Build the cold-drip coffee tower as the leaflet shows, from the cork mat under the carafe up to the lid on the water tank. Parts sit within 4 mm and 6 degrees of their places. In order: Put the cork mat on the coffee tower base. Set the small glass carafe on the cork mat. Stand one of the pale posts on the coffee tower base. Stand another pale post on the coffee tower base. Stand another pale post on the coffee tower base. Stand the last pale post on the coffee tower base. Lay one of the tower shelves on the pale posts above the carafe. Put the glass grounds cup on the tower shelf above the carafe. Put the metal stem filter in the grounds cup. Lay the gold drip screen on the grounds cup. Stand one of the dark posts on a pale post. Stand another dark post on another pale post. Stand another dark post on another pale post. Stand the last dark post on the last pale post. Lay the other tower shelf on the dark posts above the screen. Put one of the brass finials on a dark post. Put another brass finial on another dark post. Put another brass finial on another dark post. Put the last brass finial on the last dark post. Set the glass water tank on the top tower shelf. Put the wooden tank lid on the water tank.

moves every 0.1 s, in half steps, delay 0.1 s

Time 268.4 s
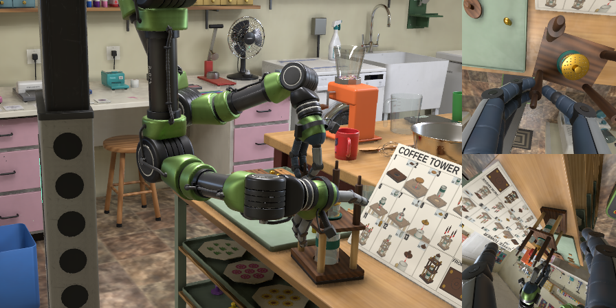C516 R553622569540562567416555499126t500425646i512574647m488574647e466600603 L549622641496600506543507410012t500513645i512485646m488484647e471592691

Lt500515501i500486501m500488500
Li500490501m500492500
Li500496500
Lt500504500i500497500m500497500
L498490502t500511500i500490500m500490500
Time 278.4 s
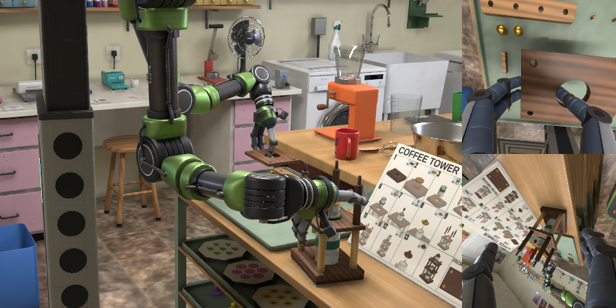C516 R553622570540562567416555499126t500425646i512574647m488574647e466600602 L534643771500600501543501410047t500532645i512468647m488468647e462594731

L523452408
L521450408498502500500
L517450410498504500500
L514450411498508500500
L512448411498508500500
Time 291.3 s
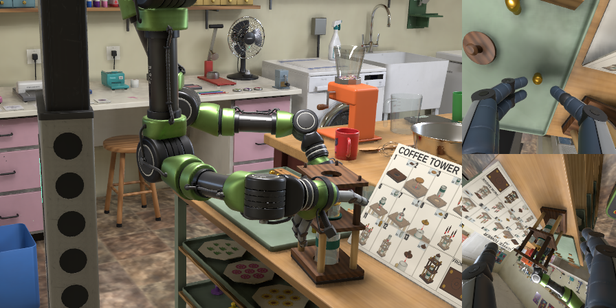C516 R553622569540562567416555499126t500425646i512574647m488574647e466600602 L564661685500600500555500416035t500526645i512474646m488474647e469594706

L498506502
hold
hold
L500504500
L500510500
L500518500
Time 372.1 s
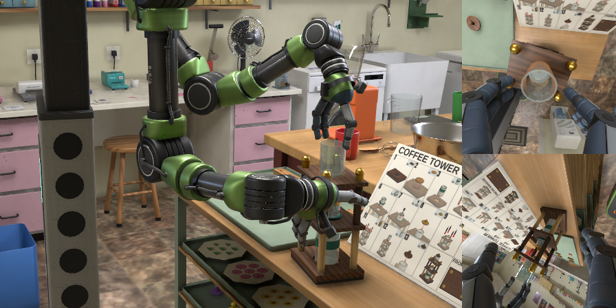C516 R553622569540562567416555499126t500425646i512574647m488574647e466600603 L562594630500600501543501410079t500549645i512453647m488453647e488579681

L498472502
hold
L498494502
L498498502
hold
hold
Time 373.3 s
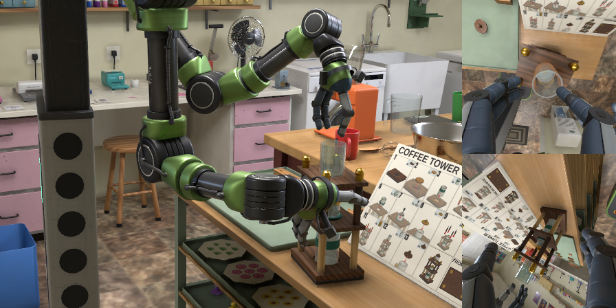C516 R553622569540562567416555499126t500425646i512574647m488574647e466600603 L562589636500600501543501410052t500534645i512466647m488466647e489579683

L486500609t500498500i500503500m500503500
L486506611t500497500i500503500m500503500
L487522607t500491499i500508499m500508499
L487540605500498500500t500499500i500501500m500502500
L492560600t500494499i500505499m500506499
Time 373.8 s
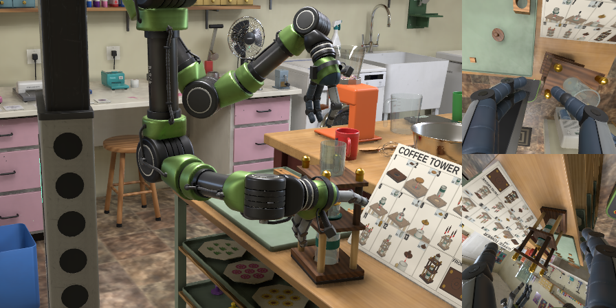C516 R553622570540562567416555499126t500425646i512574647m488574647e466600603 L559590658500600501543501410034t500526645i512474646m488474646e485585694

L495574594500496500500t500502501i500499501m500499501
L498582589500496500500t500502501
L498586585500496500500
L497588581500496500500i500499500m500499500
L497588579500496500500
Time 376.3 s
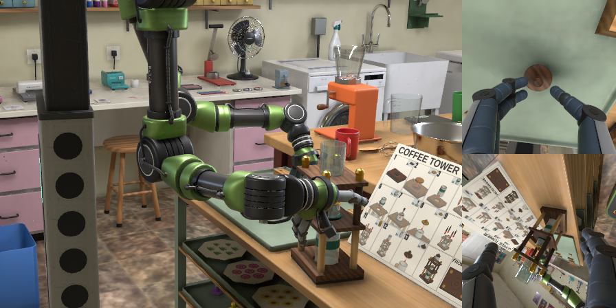C516 R553622570540562567416555499126t500425646i512574647m488574647e466600602 L558662715500600500550500414034t500526646i512475647m488475647e466595714

hold
hold
L498498500
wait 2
L500506500
L500514502
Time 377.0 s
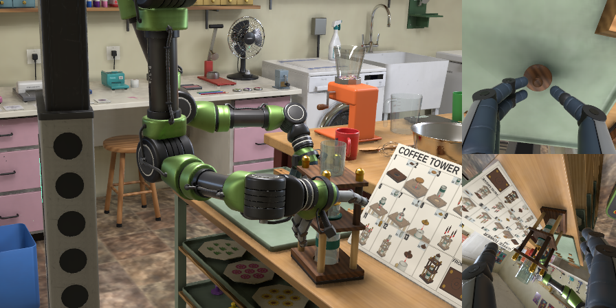C516 R553622570540562567416555499126t500425646i512574647m488574647e466600602 L558662715500600500550500414034t500526646i512475647m488475647e466595714

L500518502
L498520502
L498520500
L498520500
L498518500
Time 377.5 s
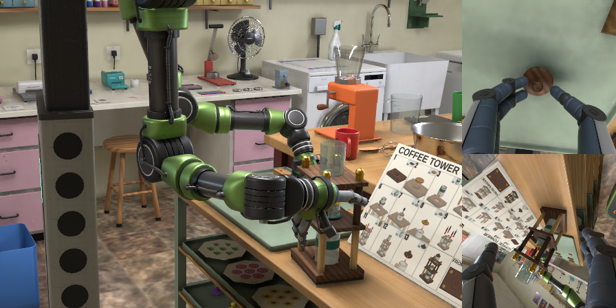C516 R553622570540562567416555499126t500425646i512574647m488574647e466600602 L558667715500600500550500414034t500526646i512475647m488475647e466595715

L498514502
L498510502
hold
hold
hold
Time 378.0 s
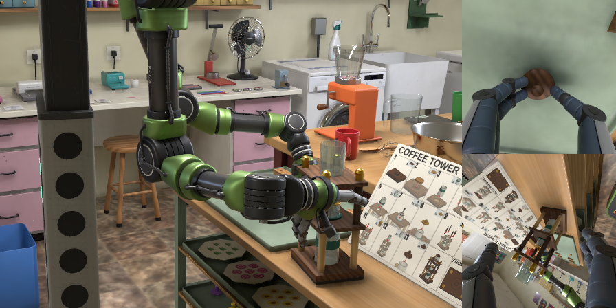C516 R553622570540562567416555499126t500425646i512574647m488574647e466600602 L558669716500600500550500414034t500526646i512475647m488475647e467595715

Lt500496500i500504500m500505500
L498500500t500495500i500505500m500506500
Lt500495500i500505500
Lt500495500i500505500m500506500
L498500500t500495500i500505500m500506500
Lt500495500i500505500m500506500
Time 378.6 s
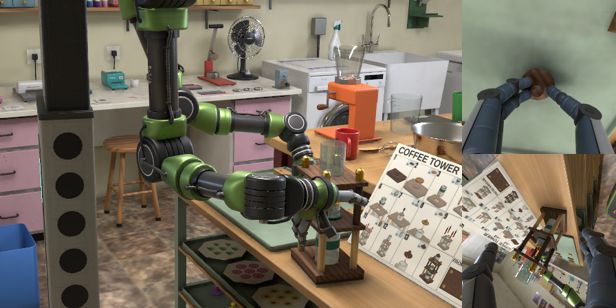C516 R553622570540562567416555499126t500425646i512574647m488574647e466600602 L558670715500600500550500414021t500519646i512481647m488482647e467595715

Lt500495500i500505500m500506500
Lt500495500i500505500m500506500
Lt500495500i500505500m500506500
Lt500495500i500506500m500506500
Lt500501500i500503500m500506500
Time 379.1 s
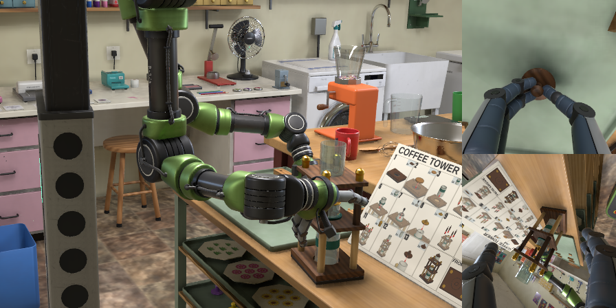C516 R553622570540562567416555499126t500425646i512574647m488574647e466600602 L558670715500600500550500414007t500513646i512488647m488490647e467595715

Lt500497498i500503498m500503498
Lt500493496i500505497m500504497
Lt500490496
Lt500492497i500505498
Lt500494498
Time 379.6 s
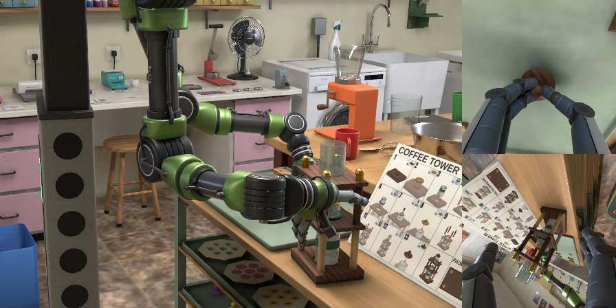C516 R553622570540562567416555499126t500425646i512574647m488574647e466600602 L558670715500600500550500414002t500510644i512489646m488493646e467595715

Li500506498m500504498
hold
hold
L498492502
L498484502
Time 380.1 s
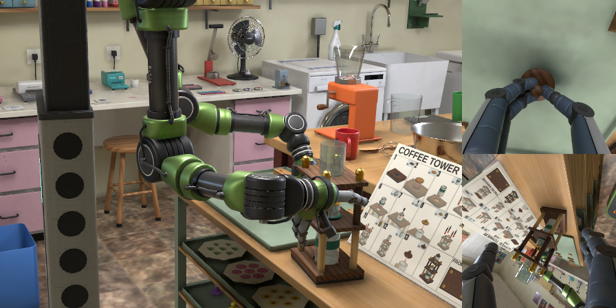C516 R553622570540562567416555499126t500425646i512574647m488574647e466600602 L558670715500600500550500414002t500510644i512489646m488493646e467595715

L496474501
L496466499
L497452493
L496438487
L498426475
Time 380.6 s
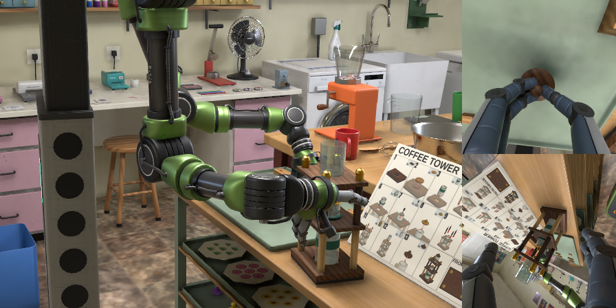C516 R553622570540562567416555499126t500425646i512574647m488574647e466600602 L558663715500600500550500414002t500510644i512489646m488493646e466595714

L498420465
L498412453502502500500
L496408447
L497404443502504500500
L499404443
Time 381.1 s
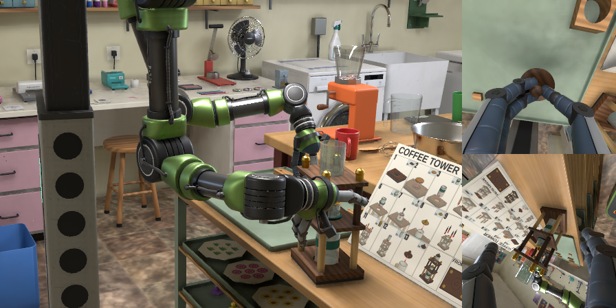C516 R553622570540562567416555499126t500425646i512574647m488574647e466600602 L558645706500600501549501413002t500510644i512489646m488493646e464596712

L501404443502504502500
L501404443502504502500
L501404441i500507497m500502499
L497406441502504500500
L498404439
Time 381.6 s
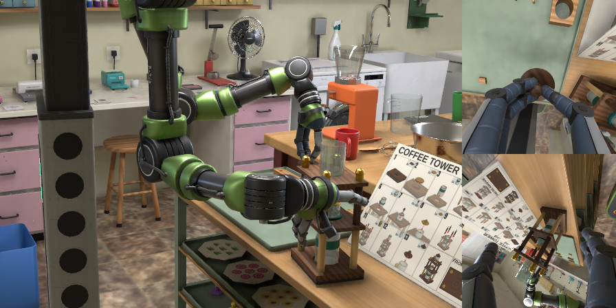C516 R553622570540562567416555499126t500425646i512574647m488574647e466600602 L558624693499600503547503412001t500510644i512489646m488493646e468594709

L496406439502504500500i500505498m500504498
L499404441
L499406443502504502500
L502406438502504502500
L503412430502504502500
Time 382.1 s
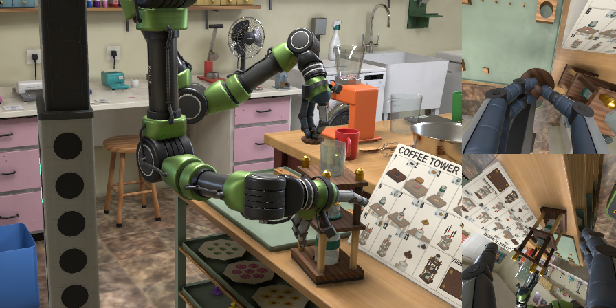C516 R553622569540562567416555499126t500425646i512574647m488574647e466600602 L559603680499600504545504411001t500510644i512490646m488494645e476591704

L501424419
L500436411502502500500
L500448403
L503456397
L503470393
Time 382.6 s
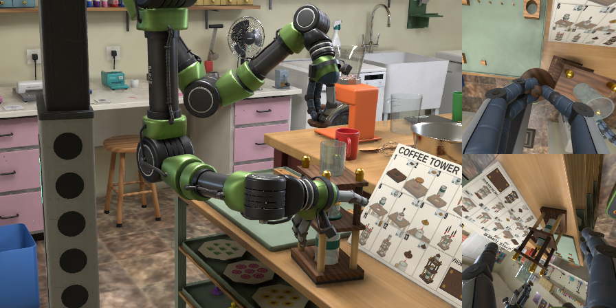C516 R553622569540562567416555499126t500425646i512574647m488574647e466600603 L559589661499600506543506410001t500509644i512490646m488494645e486584695

L503480393
L505486395
L504486399
L504492415
L500500435
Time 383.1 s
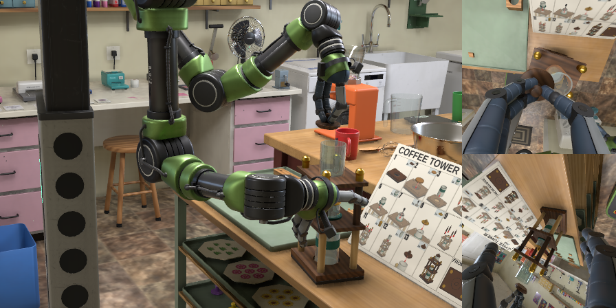C516 R553622569540562567416555499126t500425646i512574647m488574647e466600603 L561585638498600506543506410001t500509644i512490646m488494645e491578683

L501510458
L500516474
L499518484
L498516489
L497510493
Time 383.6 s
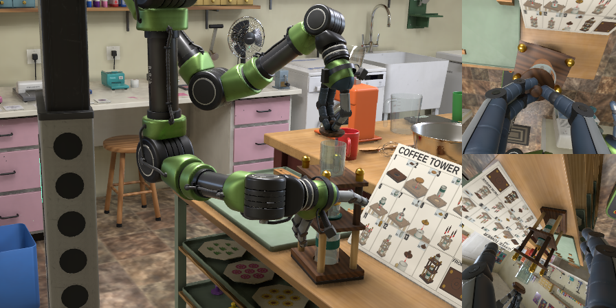C516 R553622570540562567416555499126t500425646i512574647m488574647e466600603 L562587629498600506543506410001t500509644i512490646m488494645e491576678

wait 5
L497498504
hold
hold
L498500502498500498500
L498502502
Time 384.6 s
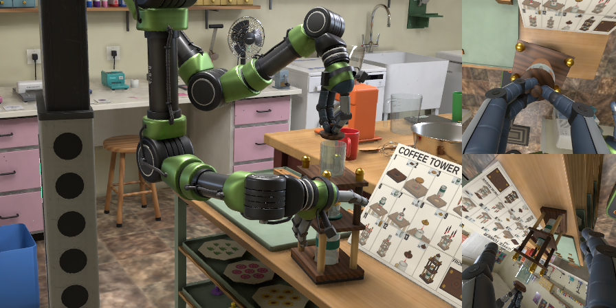C516 R553622569540562567416555499126t500425646i512574647m488574647e466600603 L562588629499600506543506410001t500509644i512490646m488494645e491576678

L498502502498500498500
L500500502496500497500
L500500500
L500502500496500497500
L498502502499500496500
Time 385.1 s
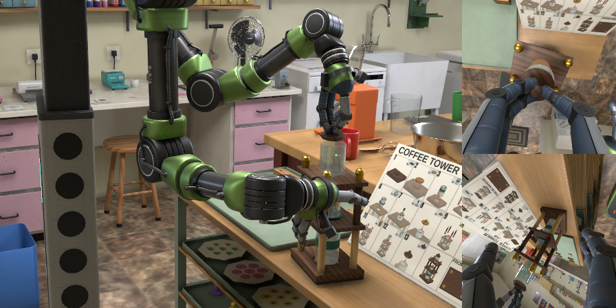C516 R553622569540562567416555499126t500425646i512574647m488574647e466600603 L562589629500600504543504410001t500509644i512490646m488494645e490577679

L498502502499500496500
L497502504499500496500
L497502504496500497500
L497506504
L498506502
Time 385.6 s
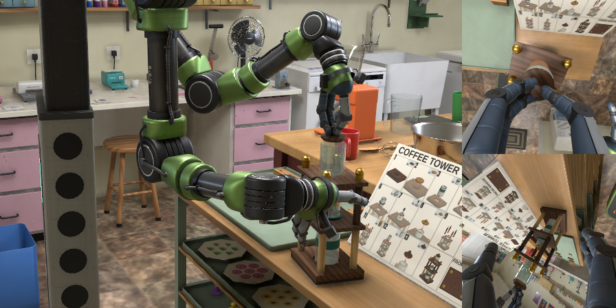C516 R553622569540562567416555499126t500425646i512574647m488574647e466600603 L562590629503600503543501410001t500509644i512490646m488494645e489578679

hold
L498502500
hold
hold
L498498502
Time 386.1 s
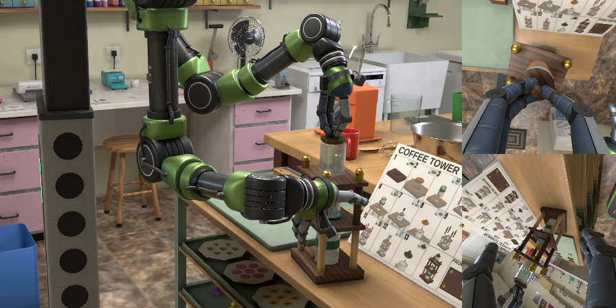C516 R553622569540562567416555499126t500425646i512574647m488574647e466600603 L563591629503600502543500410001t500509644i512490646m488494645e488579680

hold
L498500502
L498502502
L498504502
L498504502
L498504502
L498504502
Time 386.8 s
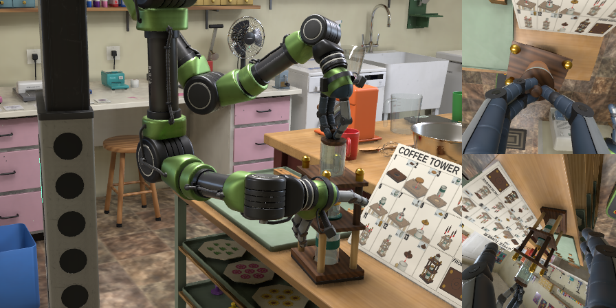C516 R553622569540562567416555499126t500425646i512574647m488574647e466600603 L563592629503600502543500410001t500509644i512490646m488494645e488579680

L498504502
L496506501
L496506501
L496506501
hold
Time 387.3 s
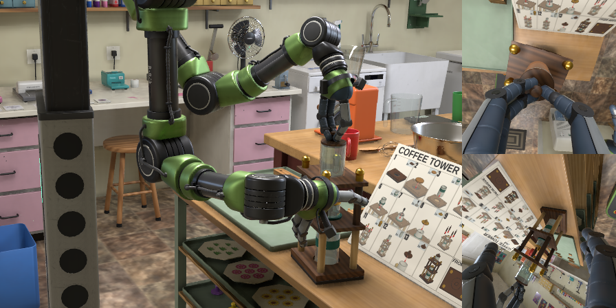C516 R553622569540562567416555499126t500425646i512574647m488574647e466600603 L563593629503600502543500410001t500509644i512490646m488494645e488579680

hold
Lm500503499
L498502502t500502500i500499500m500497501
L498500502t500513502i500488501m500485502
L498498502t500521502i500481501m500478502
L497498504t500520501m500479501
Lt500518500i500489500m500481500
Lt500508500m500485500
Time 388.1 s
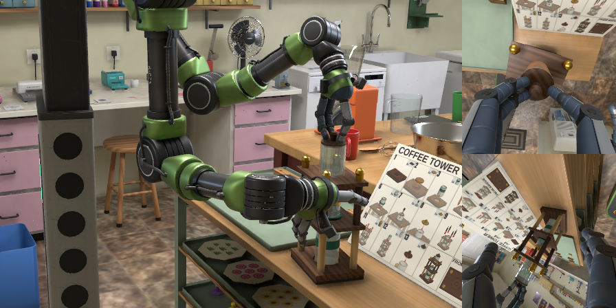C516 R553622569540562567416555499126t500425646i512574647m488574647e466600603 L563593629503600502543500410033t500526646i512474647m488477646e488579680

Lt500501500m500488500
Li500498500
Lt500498500m500502500
Lm500506500
L498498502m500507500
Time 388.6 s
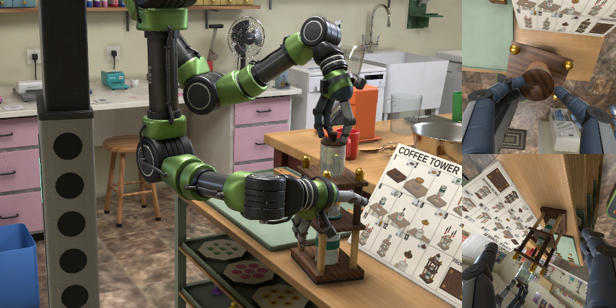C516 R553622569540562567416555499126t500425646i512574647m488574647e466600603 L563593629503600502543500410049t500532646i512470646m488463646e488579680

L498492502
L498486502
L498476502
L496468501
L496456501i500501500
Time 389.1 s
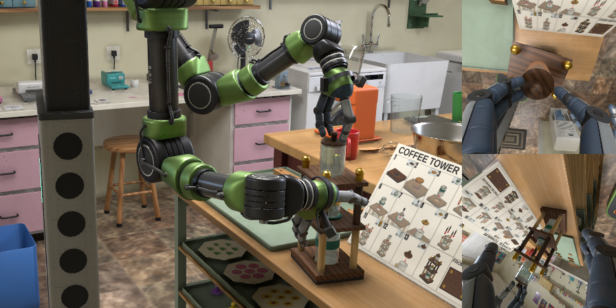C516 R553622569540562567416555499126t500425646i512574647m488574647e466600603 L563591629503600502543500410046t500532646i512469647m488469646e488579680

L494450501
L496456499
L498466500
hold
hold
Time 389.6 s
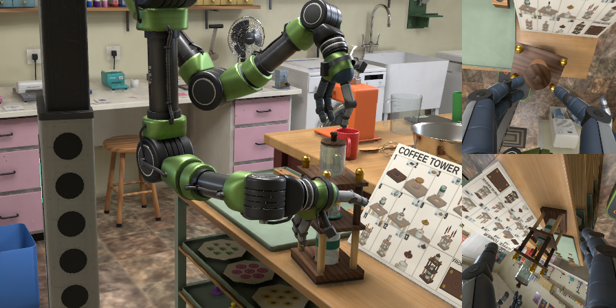C516 R553622569540562567416555499126t500425646i512574647m488574647e466600603 L563582629503600502543500410045t500532646i512470647m488469646e491576678

hold
L496496512t500504500i500495500m500496500
L493496521t500512500i500487500m500487500
L489498541t500520500i500479500m500479500
L484500560t500525500i500475500m500475500
